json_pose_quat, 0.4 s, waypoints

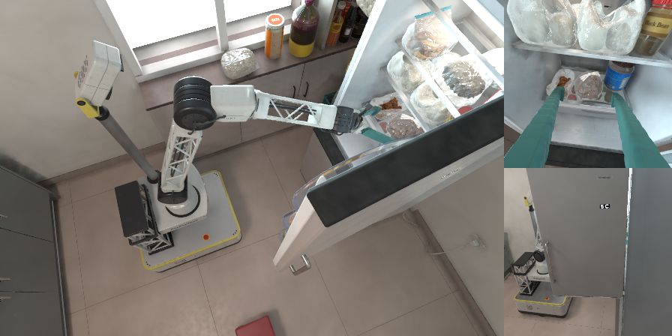R 1085 -182 1057, 79 2 -62, 2 -100 -1, 165. Camera 269 -629 2206, 14 38 -92, 94 -35 -1
{"arm": {"position": [1.085, -0.182, 1.057], "rotation": [0.006, -0.899, -0.007, -0.437], "gripper": 0.165}}

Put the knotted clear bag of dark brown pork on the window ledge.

{"arm": {"position": [1.110, -0.186, 1.042], "rotation": [0.000, -0.899, -0.001, -0.438], "gripper": 0.160}}
